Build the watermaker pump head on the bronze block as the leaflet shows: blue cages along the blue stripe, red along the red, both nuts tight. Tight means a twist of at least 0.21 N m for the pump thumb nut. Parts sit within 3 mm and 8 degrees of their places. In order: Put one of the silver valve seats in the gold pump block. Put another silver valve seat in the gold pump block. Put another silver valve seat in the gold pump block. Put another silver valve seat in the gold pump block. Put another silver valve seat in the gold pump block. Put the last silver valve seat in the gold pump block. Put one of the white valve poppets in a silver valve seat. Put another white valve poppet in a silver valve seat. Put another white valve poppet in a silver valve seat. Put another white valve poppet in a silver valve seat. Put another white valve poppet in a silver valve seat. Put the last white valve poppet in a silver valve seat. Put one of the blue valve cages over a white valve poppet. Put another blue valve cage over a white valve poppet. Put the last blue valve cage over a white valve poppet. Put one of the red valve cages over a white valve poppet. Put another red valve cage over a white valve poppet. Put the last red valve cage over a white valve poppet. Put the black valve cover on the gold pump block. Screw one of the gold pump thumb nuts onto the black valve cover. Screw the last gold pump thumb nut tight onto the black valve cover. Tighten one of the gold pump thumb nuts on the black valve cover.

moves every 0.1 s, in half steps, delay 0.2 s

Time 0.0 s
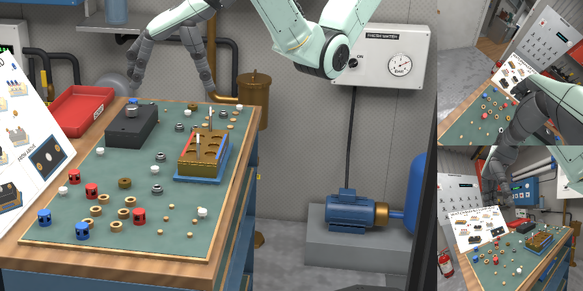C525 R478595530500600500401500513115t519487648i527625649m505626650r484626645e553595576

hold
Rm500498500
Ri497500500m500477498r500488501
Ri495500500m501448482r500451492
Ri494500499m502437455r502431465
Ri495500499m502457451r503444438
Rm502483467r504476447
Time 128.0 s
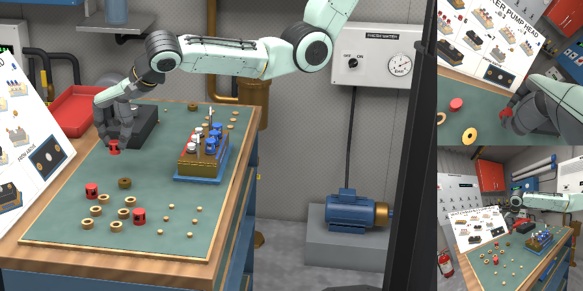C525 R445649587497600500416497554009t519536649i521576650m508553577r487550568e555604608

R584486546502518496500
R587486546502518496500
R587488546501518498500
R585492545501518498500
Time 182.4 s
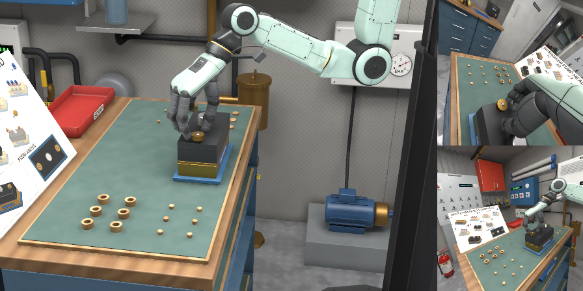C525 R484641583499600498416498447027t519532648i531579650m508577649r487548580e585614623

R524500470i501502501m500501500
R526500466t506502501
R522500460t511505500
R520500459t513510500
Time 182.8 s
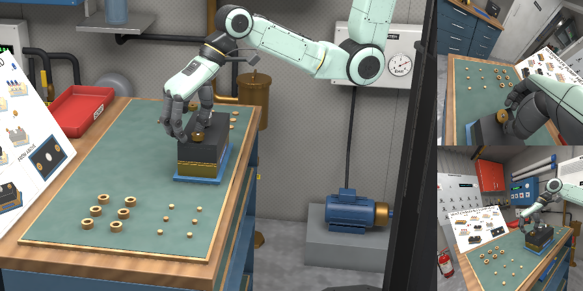C525 R485641577499600499415499447034t511526649i531579650m508580650r487548580e586614622

R532502488t509512499
R543502526t501505499
R523500540t497500500
R492498535t496498500
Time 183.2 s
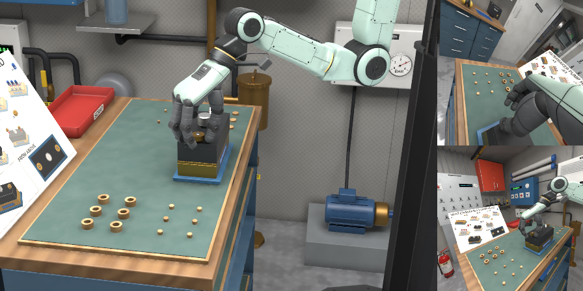C525 R491642572499600499416498446026t524534649i531579650m508580650r487548580e592615624

R477502533m499493498
R476504535m499488497
R481502538m499488497
R484500537t500499500i498496499m499492498
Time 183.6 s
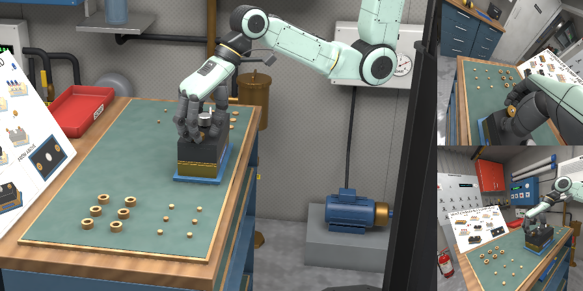C525 R490641579498600498416498446031t520533649i532582651m509586651r487548580e591615624

R469500510i497492498m500499500
R456500480i498490498m500503501
R477500467i500496499
R507500467i501500500
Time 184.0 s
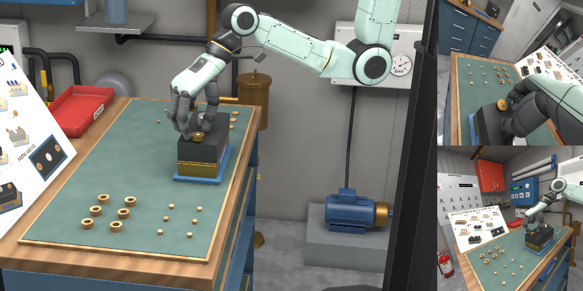C525 R484641583499600498415498447027t520532649i530580650m508576649r487548580e585614623

R524500470i501502500m500501500
R527500467t506502500
R522500460t510506500
R519500458t512510500i500500501
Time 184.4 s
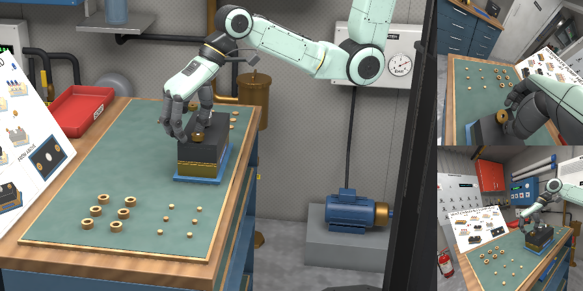C525 R485642577499600499415499447034t511526649i531579649m508579650r487548580e586614622

R530500487t510512499
R542502523t503506499
R524500539t498499500
R494498536t496497500
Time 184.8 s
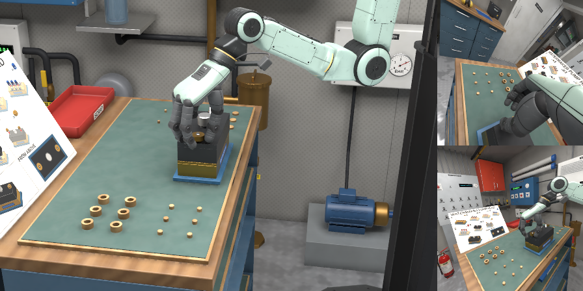C525 R491642572499600499416498447026t523535649i531580650m508580650r487548580e592615624

R478502536
R475504537m499489497
R480502539m499488496
R482500540i498497499m499490497
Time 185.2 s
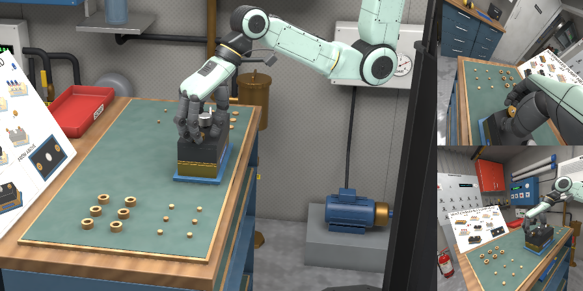C525 R490642578498600498416498446032t520533648i532581651m509587651r487548580e591615624

R467500514i497492498m500499500
R457500479i497489497m500503501
R476498464i499496499
R507500467i501500500m500502501
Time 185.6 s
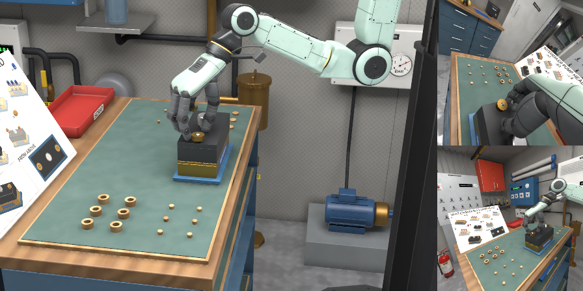C525 R484642583499600498416498447027t520532648i530580650m508577649r487548580e585614623

R521500470i501502501
R526500466t506503501
R525500459t511505501
R521500457t515508500
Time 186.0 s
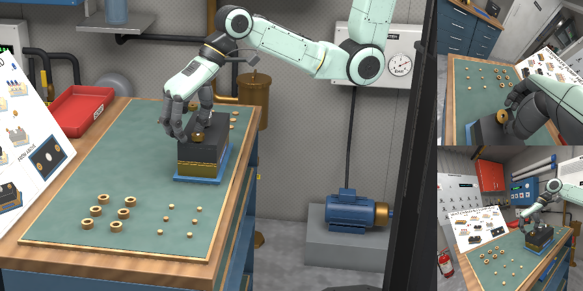C525 R484642577499600499415498447033t510527648i531579650m508580650r487548580e586614622

R518500480t516513499
R516500513t506509499
R503500536t498500500
R488500539t495497500
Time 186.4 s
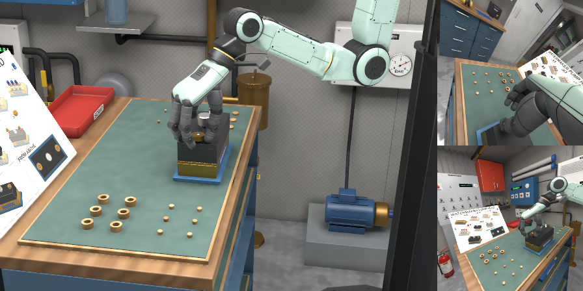C525 R489642571498600499416498446026t524534649i531580650m508580650r487548580e589615623

R487500523
Rt497499500
hold
hold
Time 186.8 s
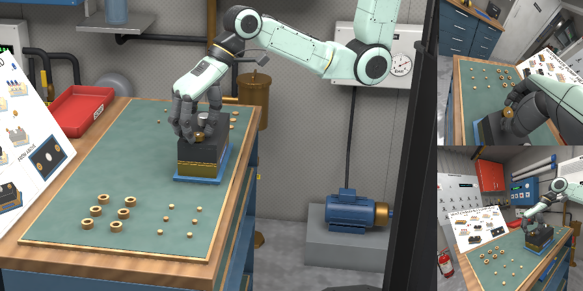C525 R488642578499600498416498447029t520532649i531580650m508580650r487548580e589615623

Rt500501500i500498500m500498500
R499500502i500495500m500495500
Ri500492500m500492500
Ri500495500m500495500
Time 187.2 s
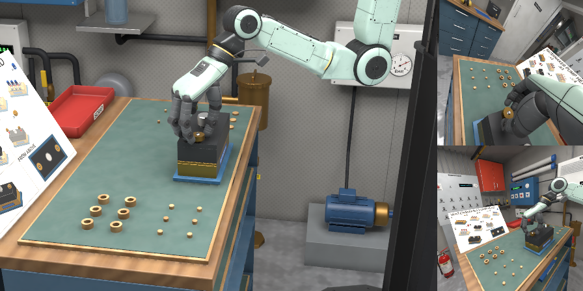C525 R488642578499600499415498447028t519532649i531578650m508578650r487548580e589615623

Rt501503499i500499499m500500499
R502500501500502500500t502514497i499496498m500497498r500501498
R502500501500516500500t503524494i498491497m500491496r500500496
R500500500500530500500t503529491i498486496m499487495
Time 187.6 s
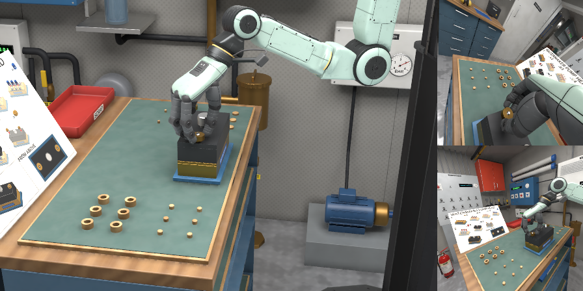C525 R488642578499600499415498447024t519532649i531575650m508575650r487548580e589615623

R498500499500534500500t504527491i498486495r500500496
R498500499502536501500t505528491i497485495m499486494r500500497
R498500499502536501500t507525492i497487496m500488495r500500497
R498500499500536500500t508527492r500501497
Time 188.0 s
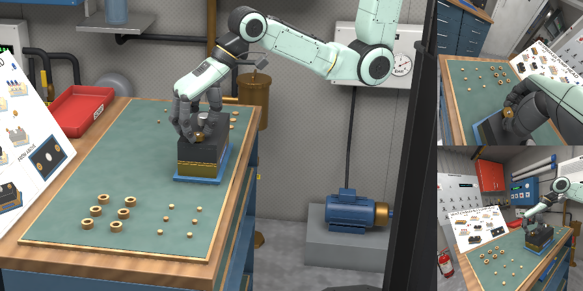C525 R488642578499600499406498466020t516535648i531573650m507574649r487548574e591615623

R499500502500538500500t509528491m500487495r500501497
R499500502500538500500m499487494r500501497
R499500502500536500500t510528491m499486494r500501497
R499500502500536500500
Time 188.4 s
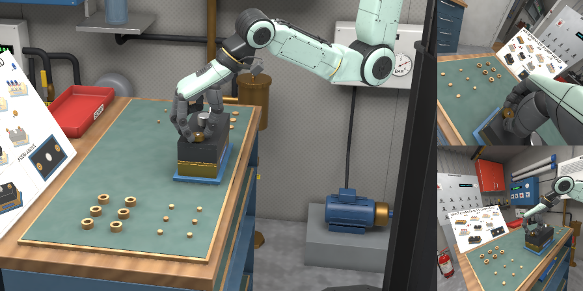C525 R488642577498600499400498494019t514535648i531572650m508574650r487549570e590615622

R499500502501538498500t512528491r500502499
R501500503501538498500
R501500503502536501500t514528491r500501499
R501500503502534501500
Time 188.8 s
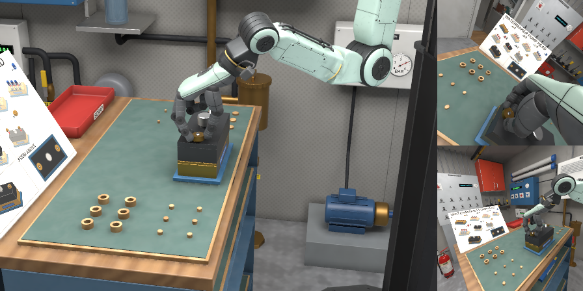C525 R488642577498600500402498521019t513535648i531571650m508574650r487551568e587614619

R501500503501522498500
Rt515529491m499484493
R501500503
Rt516529490
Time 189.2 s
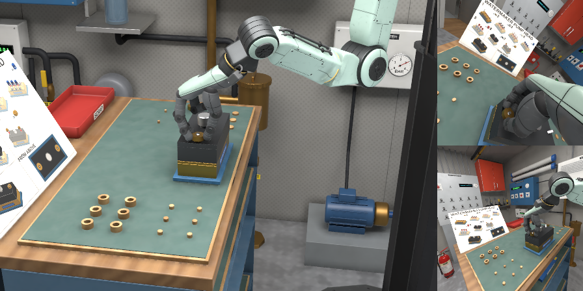C525 R488642577498600501408498539019t513535648i531571649m508575650r487552567e584614617

R501500503500506500500
R501500503500518500500
R501500503501530498500t517529490i497489496
R501500503501538498500
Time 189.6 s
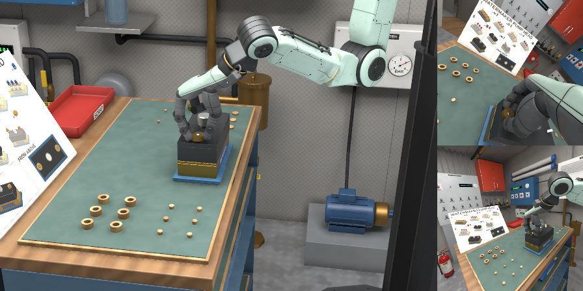C525 R488642577498600501409498542019t514535648i531571650m509575650r487552567e584614616

R500500500500536500500t518529490
R500500500500522500500
Rt519529490i497485495m498487494
hold
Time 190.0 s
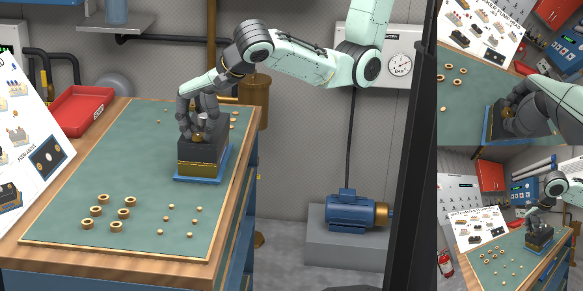C525 R488642578498600501422498562019t514535648i531574650m509573649r487552567e580613612

R497500496498502499500
Ri497484494m500489495
R496500495
R498500499500500500500
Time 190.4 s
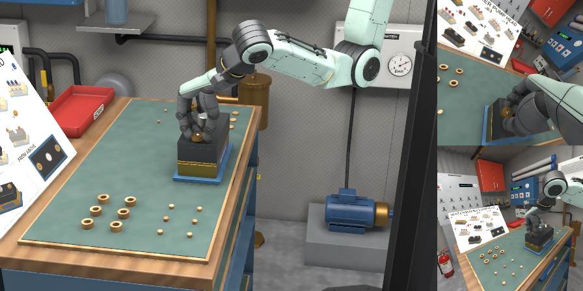C525 R488642578499600501423498563018t515535648i531574650m507571649r487552567e580613612

hold
Rm500492496
R497500496
Rt513525492i497485494m500494497
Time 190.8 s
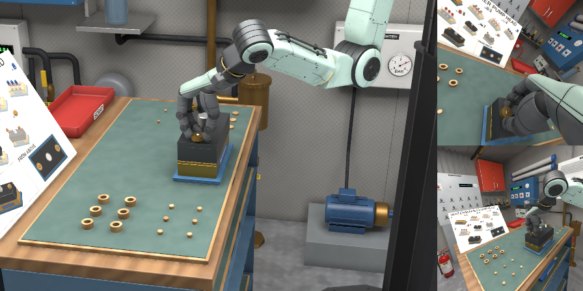C525 R489642579499600501422498563018t517535648i531575650m507569648r487552567e580613612

R496500495500500500500t506510498i499493498m500498499
R495500493500498500500t500499500i500500501m500501500
Ri500501500
R495500493t501499500
Ri499501500m500501500
Rt502499500i499503500m500502500
